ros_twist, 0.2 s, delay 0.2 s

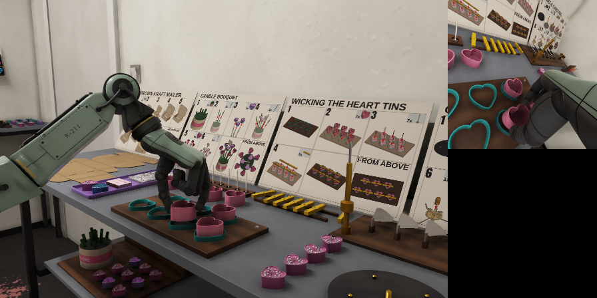R 461 -113 64, -1 0 -100, 62 -78 0, 30, tips 19 22 148, 19 88 150, 8 54 76, -14 52 68. Base. Camera -26 -736 329, 68 71 -19, 72 -70 0

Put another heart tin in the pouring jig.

twist: {linear: {x: 0.003, y: 0.003, z: -0.017}, angular: {x: 0.00, y: 0.00, z: 0.00}}
gripper: {position: 0.015}
thumb: {thumb_x: 0.000, thumb_y: 0.000, thumb_z: 0.000}
index: {index_x: 0.000, index_y: 0.000, index_z: 0.000}
middle: {middle_x: 0.000, middle_y: 0.000, middle_z: 0.000}
ring: {ring_x: 0.000, ring_y: 0.000, ring_z: 0.000}
cmd_vel: {linear: {x: 0.000, y: 0.000}, angular: {z: 0.00}}
